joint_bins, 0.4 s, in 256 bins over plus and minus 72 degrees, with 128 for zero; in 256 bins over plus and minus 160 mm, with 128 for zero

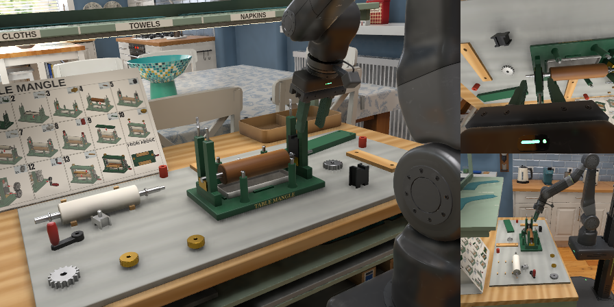R joints 4 15 107 2 39 -5, 465 -92 938, 32 -1 -95, 1 100 0, 42. Torso joints 376. Base. Camera -240 480 1184, 84 -44 -32, -49 -87 -7

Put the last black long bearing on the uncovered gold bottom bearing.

135 121 129 136 135 103 98 128 128 128 128
